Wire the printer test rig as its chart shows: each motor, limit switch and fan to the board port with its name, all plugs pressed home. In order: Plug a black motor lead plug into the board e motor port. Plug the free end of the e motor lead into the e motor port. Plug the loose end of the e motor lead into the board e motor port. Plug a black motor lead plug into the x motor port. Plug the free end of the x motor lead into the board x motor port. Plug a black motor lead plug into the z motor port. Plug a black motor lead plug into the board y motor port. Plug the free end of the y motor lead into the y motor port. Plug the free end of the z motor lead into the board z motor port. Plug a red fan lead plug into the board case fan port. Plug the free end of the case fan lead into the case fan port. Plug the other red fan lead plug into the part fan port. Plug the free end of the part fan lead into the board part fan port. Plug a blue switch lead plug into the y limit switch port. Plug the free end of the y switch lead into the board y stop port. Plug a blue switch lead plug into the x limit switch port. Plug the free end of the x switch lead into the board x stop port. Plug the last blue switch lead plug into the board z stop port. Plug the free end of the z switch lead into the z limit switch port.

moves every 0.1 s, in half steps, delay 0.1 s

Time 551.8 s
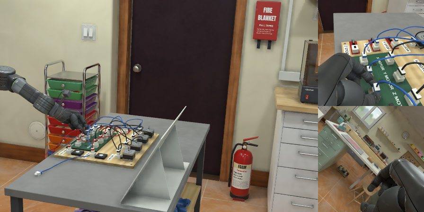C514 R375584473553584485585447502011t515529624i515565625m506543574r490540566l479539559e254572465 L426644690565575486479500402001t516463624i519440626m507455563r490457556l478458551e328595718

L499506499493484496500
L499510499t503477490
L501516499
L501518499
L501520499
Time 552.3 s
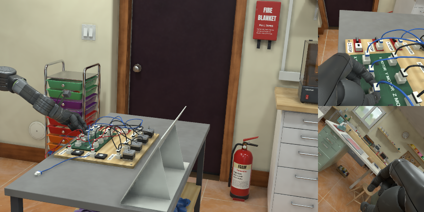C514 R375584473553584485585447502011t515529624i515565625m506543574r490540566l479539559e254571465 L426644690568573489486497401001t516463624i519440626m507455563r490457556l478458551e329595717

L501516499
hold
L500508500
L501504499
L501500499t503477491
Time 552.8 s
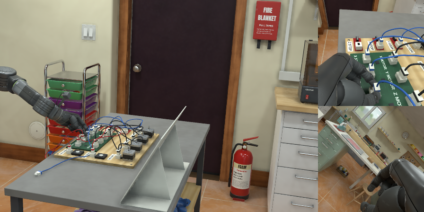C514 R375584473553584485585447502011t515529624i515565625m506543574r490540566l479539559e254571465 L426645690568573489486497401001t517463624i519440626m507455563r490457556l478458551e330596717

L501498499
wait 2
L500496500t504482494i501521492
Lt501494498i499507498
Lt500501500i500499500
L499492499i500499500
